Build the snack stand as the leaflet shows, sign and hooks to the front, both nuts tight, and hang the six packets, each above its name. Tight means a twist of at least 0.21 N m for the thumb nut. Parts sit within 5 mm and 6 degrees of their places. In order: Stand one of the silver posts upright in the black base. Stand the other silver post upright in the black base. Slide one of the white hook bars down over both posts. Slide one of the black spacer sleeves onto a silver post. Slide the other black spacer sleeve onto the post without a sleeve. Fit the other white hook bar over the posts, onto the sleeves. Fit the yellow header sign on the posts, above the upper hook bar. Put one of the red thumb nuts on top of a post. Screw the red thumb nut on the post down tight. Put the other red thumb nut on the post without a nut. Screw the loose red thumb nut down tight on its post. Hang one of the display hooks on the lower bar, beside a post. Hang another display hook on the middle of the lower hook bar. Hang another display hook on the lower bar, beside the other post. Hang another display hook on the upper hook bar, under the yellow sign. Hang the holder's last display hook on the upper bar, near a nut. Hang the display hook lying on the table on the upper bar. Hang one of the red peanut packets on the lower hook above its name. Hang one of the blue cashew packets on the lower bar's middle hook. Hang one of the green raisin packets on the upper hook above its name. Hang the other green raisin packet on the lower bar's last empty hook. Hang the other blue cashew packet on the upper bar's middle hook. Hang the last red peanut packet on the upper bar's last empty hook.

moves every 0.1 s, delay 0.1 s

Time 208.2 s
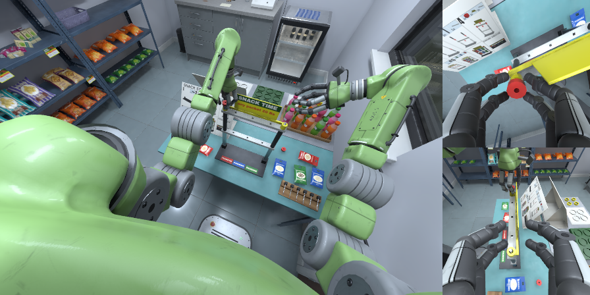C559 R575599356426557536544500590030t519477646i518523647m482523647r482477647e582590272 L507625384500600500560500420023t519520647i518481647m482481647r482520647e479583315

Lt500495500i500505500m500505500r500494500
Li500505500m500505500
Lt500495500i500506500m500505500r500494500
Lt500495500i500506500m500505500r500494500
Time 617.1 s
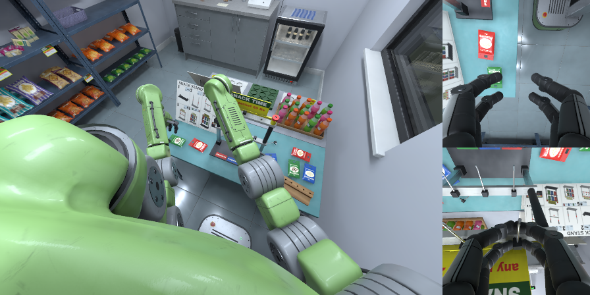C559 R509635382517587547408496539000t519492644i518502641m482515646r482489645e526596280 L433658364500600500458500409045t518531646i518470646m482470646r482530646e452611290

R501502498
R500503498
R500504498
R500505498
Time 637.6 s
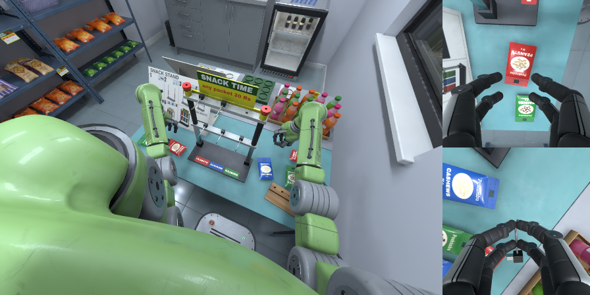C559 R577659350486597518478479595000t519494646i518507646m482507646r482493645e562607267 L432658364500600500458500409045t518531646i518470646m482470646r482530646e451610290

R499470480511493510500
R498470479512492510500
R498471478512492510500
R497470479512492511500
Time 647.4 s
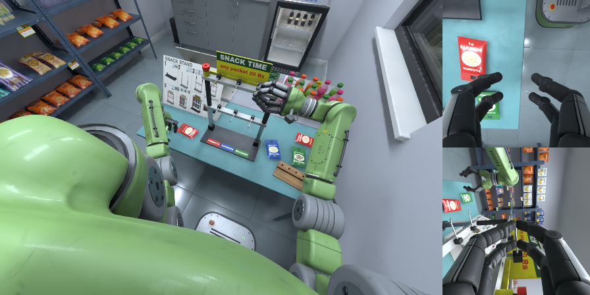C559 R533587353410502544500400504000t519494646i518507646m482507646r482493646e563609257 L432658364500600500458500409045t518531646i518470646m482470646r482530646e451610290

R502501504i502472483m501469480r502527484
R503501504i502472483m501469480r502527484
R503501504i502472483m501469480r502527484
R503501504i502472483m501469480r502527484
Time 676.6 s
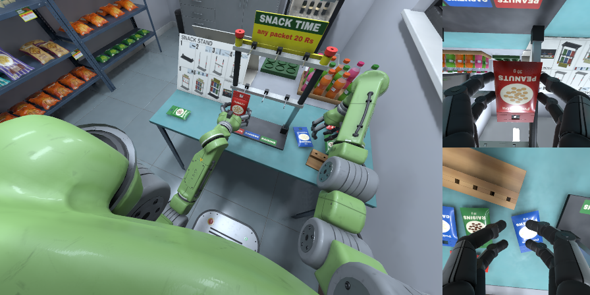C559 R613636342499600500403500526030t519477647i518523646m482523646r482478647e578592276 L520620367541531586410500543070t518544647i518458647m482458647r482544647e455639258

L502501504
L502501504501500500500
L502501504
L502502504501500500500
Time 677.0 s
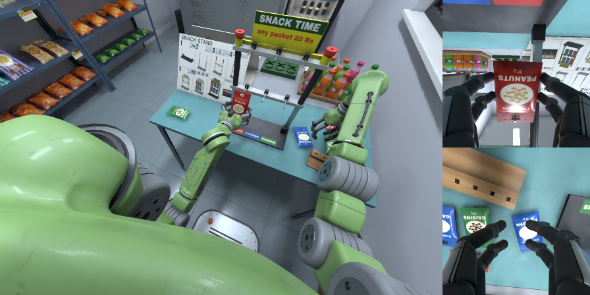C559 R613636342500600500403500526030t519477647i518523646m482523646r482478647e578592276 L521621369541531586410500543070t518544647i518458647m482458647r482544647e456639259

L502501504502500499500
L502500504
L501499504502500499500
L501500504503500499500
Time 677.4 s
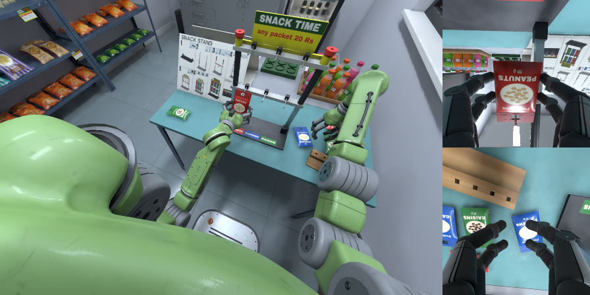C559 R613636342500600500403500526030t519477647i518523646m482523646r482478647e578592276 L522621371541529586410500543070t518544647i518458647m482458647r482544647e457639260

L502500504
L502500504502500499500
L502500504503500499500
L501501504503500499500
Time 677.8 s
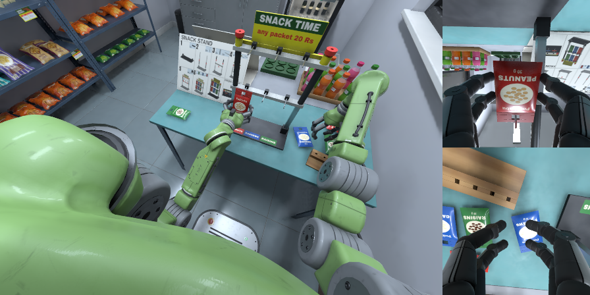C559 R613636342500600500403500526030t519477647i518523646m482523646r482478647e578592276 L523622373542525587410500543070t518544647i518458647m482458647r482544647e457640261

L502500504502500499500
L502500505502500499500
L502500504
L500500502501500499500
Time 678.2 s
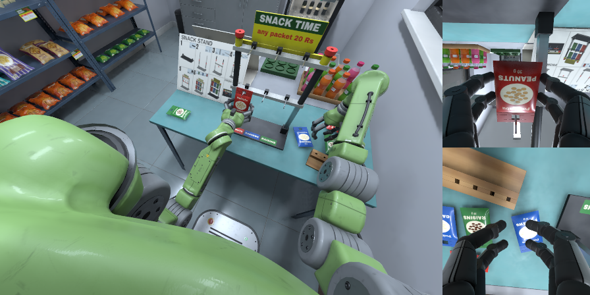C559 R613636342500600500403500526030t519477647i518523646m482523646r482478647e578592276 L524622376542522588410500543070t518544647i518458647m482458647r482544647e458640262

L499500500
L499500499
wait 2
Lt500497500i500505500m500505500r500494500
Lt500499500i500501500m500501500r500499500
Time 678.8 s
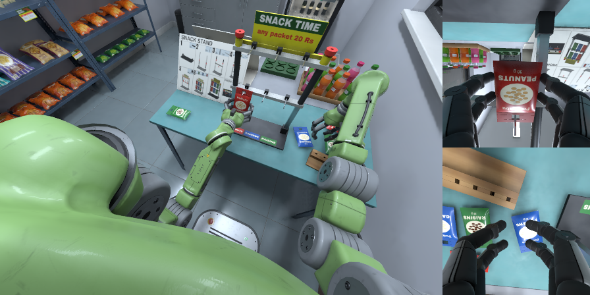C559 R613636342499600500403500526030t519477647i518523646m482523646r482478647e578592276 L524622376542521588410500543070t518544647i518458647m482458647r482544647e458640262

Lt500501500i500499500m500499500r500501500
Lt500502500i500499500m500499500r500502500
Lt500502500i500498500m500498500r500502500
Lt500503500i500497500m500497500r500503500
Lt500507500i500491500m500492500r500507500
Lt500508500i500489500m500490500r500508500
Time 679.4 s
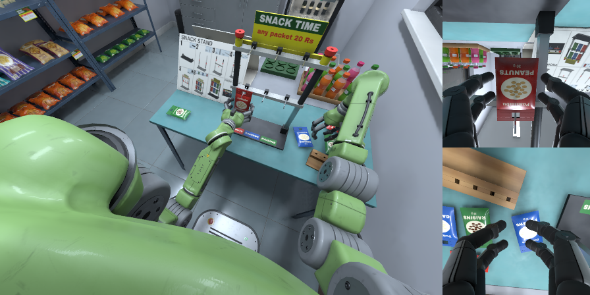C559 R613636342499600500403500526030t519477647i518523646m482523646r482478647e578592276 L524622376542521588410500543077t518548647i518455647m482455647r482547647e458640262

hold
hold
hold
Lm500499500r500501500
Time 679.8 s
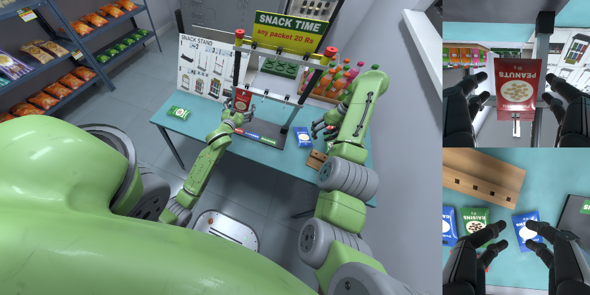C559 R613636342499600500403500526030t519477647i518523646m482523646r482478647e578592276 L524622376542521588410500543093t518555647i518445647m482446647r482554647e458640262

hold
hold
hold
hold
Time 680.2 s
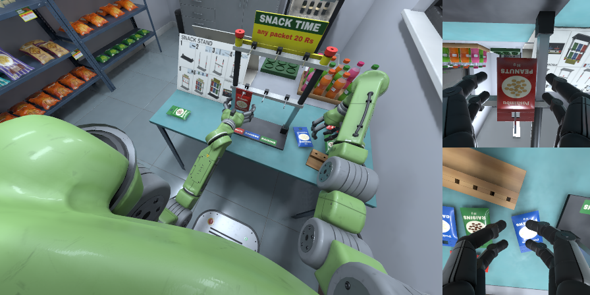C559 R613636342499600500403500526030t519477647i518523646m482523646r482478647e578592276 L524622376542521588410500543094t518555647i518445647m482446647r482555647e458640262

hold
hold
hold
hold
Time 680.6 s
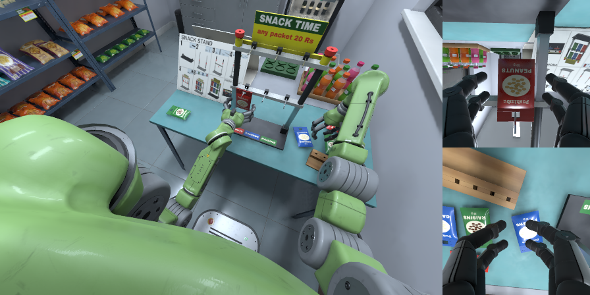C559 R613636342499600500403500526030t519477647i518523646m482523646r482478647e578592276 L524622376542521588410500543094t518555647i518445647m482446647r482555647e458640262

hold
hold
hold
hold
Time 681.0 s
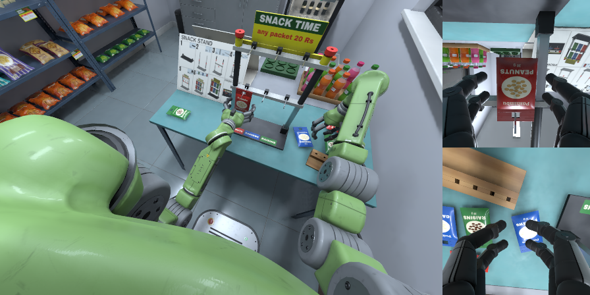C559 R613636342499600500403500526030t519477647i518523646m482523646r482478647e578592276 L524622376542521588410500543094t518555647i518445647m482446647r482555647e458640262

hold
hold
hold
R499500500t500499500i500501500m500501500r500498500 L495499492
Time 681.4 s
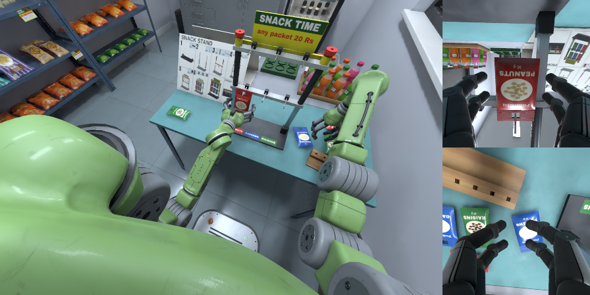C559 R613636342499600500403500526030t519477647i518523646m482523646r482478647e578592276 L524622376542521588410500543094t518555647i518445647m482446647r482555647e458640262

R498501500500499500500t500493500i500507500m500507500r500493500 L489498484499500500500
R497501501500498500500t500488500i500512500m500512500r500487500 L484498479498498500500
R497502501500498500500t500484500i500517500m500516500r500484500 L481498479496496500500
R498502502500498500500t500483500i500518500m500518500r500482500 L479501485493493500500
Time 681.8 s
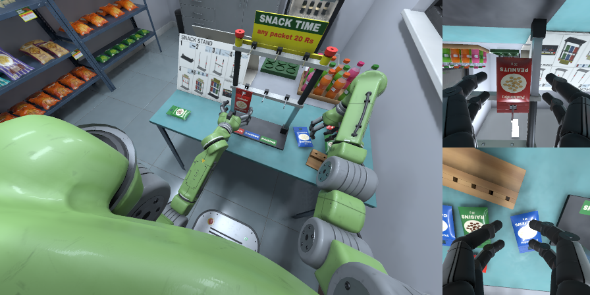C559 R613636343499600499403499524047t519468647i518531646m482531646r482469647e578592277 L519622370541523588409501542094t518555647i518445647m482446647r482555647e455640257

R498502502500497500500t500482500i500519500m500519500r500481500 L479502492491491500500
R497503503t500485500i500516500m500516500r500484500 L480504497489489501500
R496503503501498499500i500510500 L480504499488488501500
R496502502501498499500 L480504500488488501500
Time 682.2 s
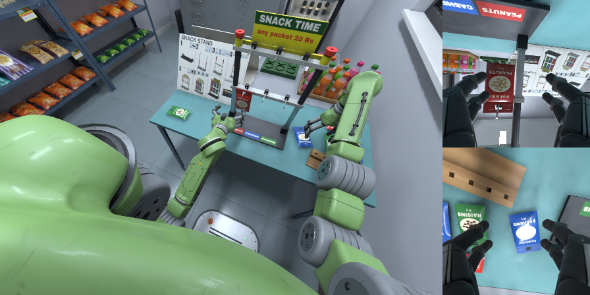C559 R612638344499600499402500521089t519447647i518552647m482552647r482448647e578593278 L510624367528536589404505529094t518555647i518445647m482446647r482555647e453638255

R496502502500497500500 L480503500488488500500
R497502502 L479502501487487500500
R497502502500498500500 L479502501487487501500
R497502503501498500500 L479502501487487501500
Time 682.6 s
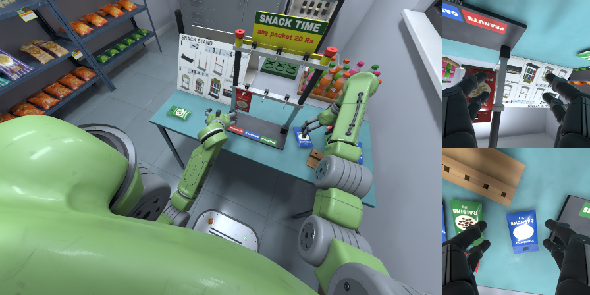C559 R611639346500600499402500518094t519445647i518555647m482555646r482445647e577594278 L501626368513551585401508510094t518555647i518445647m482446647r482555647e456637260

R497502503501497500500 L479502502488488501500
R498502503 L479502502488488500500
R498502502500498500500e500499502 L478504502487488500500e512494523
R497502502500498500500e500502503 L479503502487487501500
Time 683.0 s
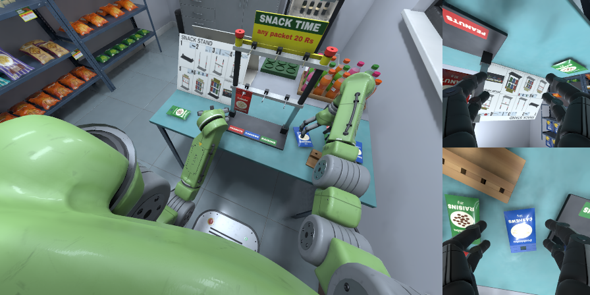C559 R610640347500600500401500514094t519445647i518555647m482555646r482445647e577594279 L492627368498566575401507491094t518555647i518445647m482446647r482555647e461634267

R497503502500498500500 L479503502487487501500
R497503502500498500500 L479503502487488500500
R497503502500498500500 L478503503488488499500
R498502502500498499500 L478503506489487498500
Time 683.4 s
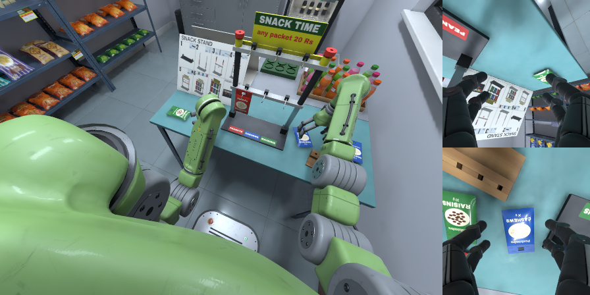C559 R609643348499600500401500511094t519445647i518555647m482555646r482445647e576596280 L483630369485578560404503472094t518555647i518445647m482446647r482555647e465630276

R498503501500498499500 L478504510490487496500
R498503500501498500500 L479505514491487494500
R497503500501498500500 L480506517491487493500
R497504501500498500500 L479505519492487493500e498486530
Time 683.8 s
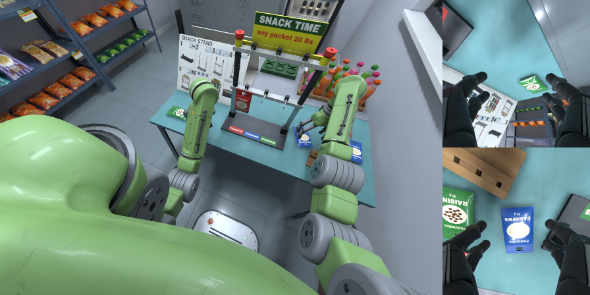C559 R608644349500600500400500508094t519445647i518555647m482555646r482445647e576597280 L474633374480587545411503454094t518555647i518445647m482446647r482555647e466624285

R497504501 L479505520493487493500
R499504501500499500500 L479505520493487493500
R499504500 L479504519492487492500
R499503499 L478504518493486492500
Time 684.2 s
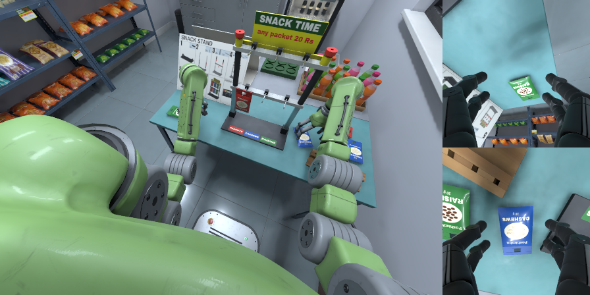C559 R607646350500600500400500506094t519445647i518555647m482555646r482445647e576597280 L465635383483594530422505437094t518555647i518445647m482446647r482555647e465617297

R498504499500499500500 L477504517493486493500
R499504500 L478505517493487493500
R500504500 L479506518493487492500
R500504500 L479507518493487492500
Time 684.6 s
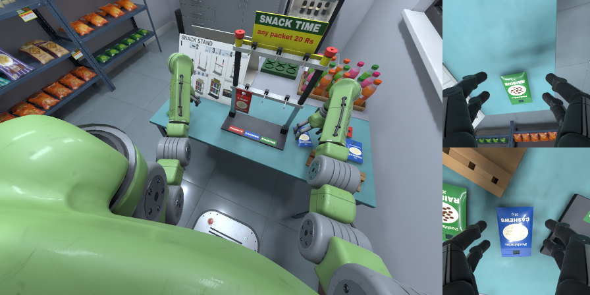C559 R607648350500600500400500505094t519445647i518555647m482555646r482445647e575598281 L456638391488598515437504422094t518555647i518445647m482446647r482555647e461608308

R500505499 L479508517493488493500
R500505499 L481510516494489494500
R500504498 L483513514495490495500
R500503499 L487516509497493496500
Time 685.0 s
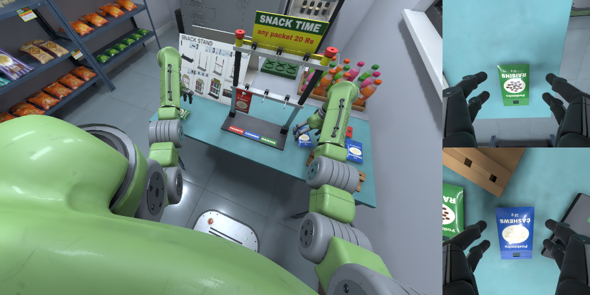C559 R607650350500600500400500505094t519445647i518555647m482555646r482445647e575600280 L448643398497600502452500412094t518555647i518445647m482446647r482555647e456600320

R500503499 L491518504499496498500
R500502499 L496517502500498499500
R500501498 L499512501
R500501498 L500506500
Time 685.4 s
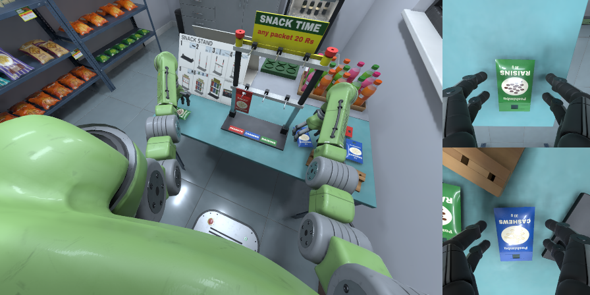C559 R607651350500600500400500505094t519445647i518555647m482555646r482445647e575600280 L445650400500600499457499410094t518555647i518445647m482446647r482555647e452599324

hold
L501499498
R500499499
hold
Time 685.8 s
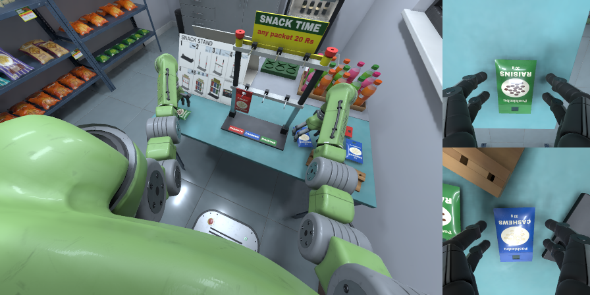C559 R607652350500600500400500505094t519445647i518555647m482555646r482445647e575600280 L445651400500600499457499410094t518555647i518445647m482446647r482555647e452600324

R501501498500499500500 L501501499
R502504497 L502504499501499500500
R502505496 L502505499
R502505497 L502505499
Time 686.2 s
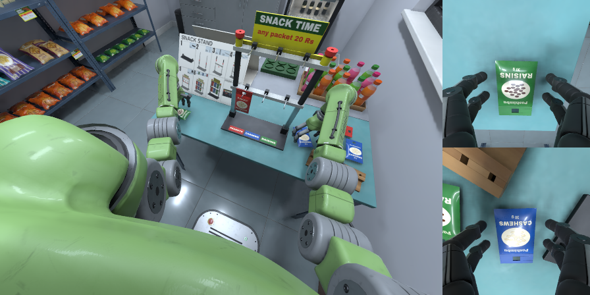C559 R607653350500600499400500504094t519445647i518555647m482555646r482445647e575601280 L445653400500600500458500409094t518555647i518445647m482446647r482555647e453601324

R501505498 L502505499
R501505499 L502505499
R500504499 L501505499
R500504499 L501504499
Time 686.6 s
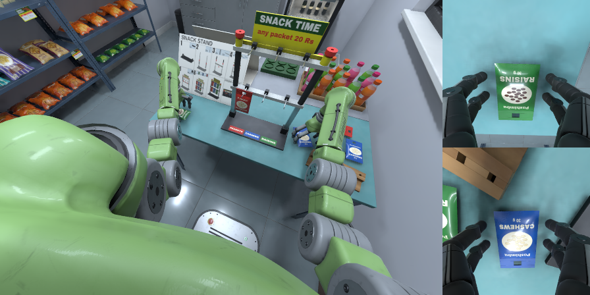C559 R608655350500600499400500504094t519445647i518555647m482555646r482445647e576602280 L446655401500600500458500409094t518555647i518445647m482446647r482555647e453602324

R500504498 L501504498
R500503498 L501503498
hold
L500499499
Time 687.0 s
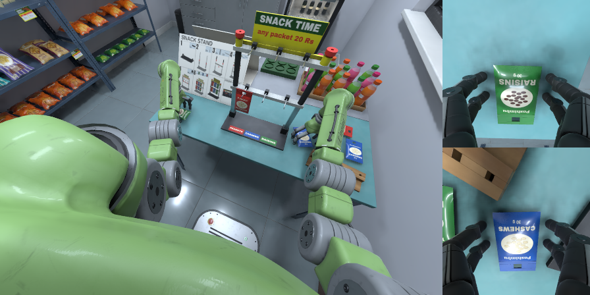C559 R608657350500600500400500504094t519445647i518555647m482555646r482445647e575603280 L446657400500600500458500409094t518555647i518445647m482446647r482555647e453603323

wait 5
L501498498
Re501498502 Le501503502
hold
hold
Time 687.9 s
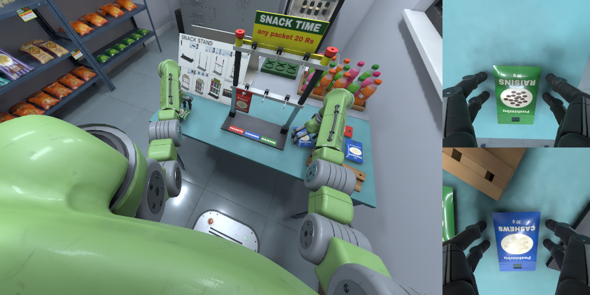C559 R608657350500600500400500504094t519445647i518555647m482555646r482445647e575602280 L446657400500600500458500409094t518555647i518445647m482446647r482555647e453603323

R499499499
Rt500505500i500496500m500496500r500503500 Lt500495500i500504500m500503500r500497500
Rt500506500i500495500m500495500r500504500 Lt500494500i500505500m500504500r500496500
Rm500495500r500504500 Li500505500r500496500
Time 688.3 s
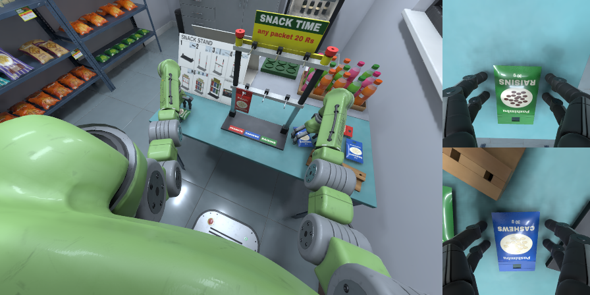C559 R608657350500600500400500504090t519448647i518553647m482553646r482447647e575602280 L446656400500600500458500409090t518552647i518447647m482447647r482553647e453604323

Ri500495500m500495500r500504500 Li500505500m500504500r500496500
Ri500495500m500494500r500504500 Li500505500m500504500r500496500
Rt500501500i500495500m500495500r500505500 Lt500499500i500505500m500504500r500495500
Rt500502500i500495500m500495500r500505500 Lt500498500i500505500m500504500r500495500
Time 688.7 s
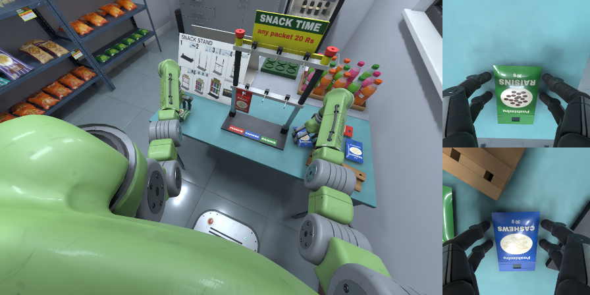C559 R608657350500600500400500504080t519451647i518547647m482547646r482451647e575602280 L446656400500600500458500409080t518549647i518453647m482451647r482549647e453604323

Rt500503500i500495500m500495500r500505500 Lt500497500i500505500m500504500r500495500
Rt500504500i500495500m500495500r500505500 Lt500497500i500505500m500505500r500495500
Ri500495500m500495500r500500499 Lt500497500i500505500m500505500r500495500
Rt500504500i500500499m500500501 Lt500497500i500499500m500505500r500501500
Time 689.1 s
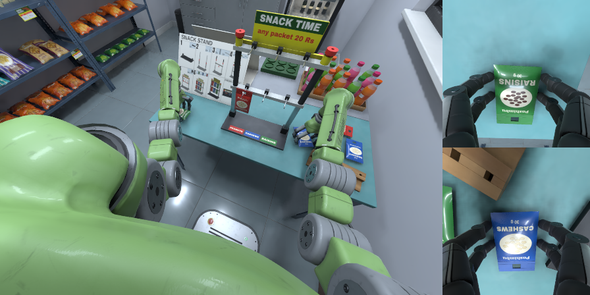C559 R608657350500600500400500504072t519454647i518543647m482543646r482455647e575602280 L446656400500600500458500409073t518546647i518457647m482456647r482544647e453604323

Rt500501500i500498500m500497500r500503500 Lt500496500i500499500m500499500r500501500
Rt500505499i500492499m500492499r500510500 Lt500498500i500505500m500504500r500495500
Ri500489500m500489499r500510500 Lt500495500i500511499m500510499r500489499
Rt500505500m500490499
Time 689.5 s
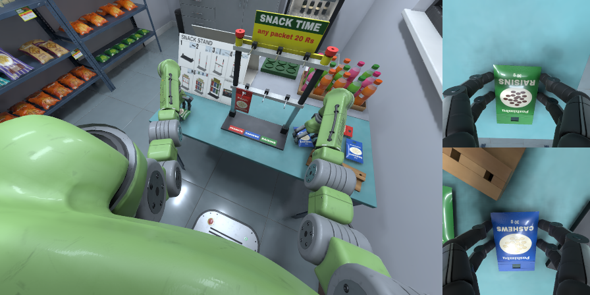C559 R608657350500600500400500504071t519455646i518542646m482542647r482455646e575602280 L446656400500600500458500409071t518545647i518457647m482456647r482544647e453604323

Ri500491499 Li500509499r500491499
Ri500492499m500492499
Lm500508499
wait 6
R500493498
